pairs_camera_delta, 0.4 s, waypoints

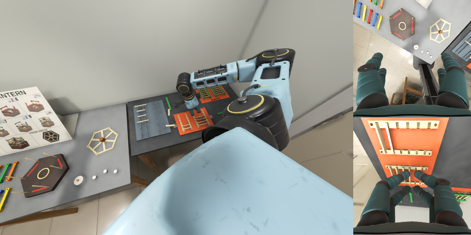R 104 -36 688, 32 52 80, -28 -75 60, 7, tips 19 -11 131, 19 12 131, -19 11 131, -19 -11 131. L -521 73 252, 0 55 83, 69 -61 40, 112, tips 19 66 131, 19 -66 131, -19 -66 131, -19 66 131. Base. Head -47 57. Camera 1431, 0 -55 -84

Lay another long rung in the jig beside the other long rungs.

R: position x=-189 y=+14 z=-13 rotation rx=+3.3 ry=-0.4 rz=+0.7 grip=-1 index index_x=+0 index_y=+0 index_z=+0 middle middle_x=+0 middle_y=+0 middle_z=+0 ring ring_x=+0 ring_y=+0 ring_z=+0 | L: position x=-1 y=+0 z=+0 rotation rx=+0.0 ry=+0.1 rz=-0.1 | base forward=+0 left=+0 turn_left=+0.0 | head pan=+0.1 tilt=+0.0
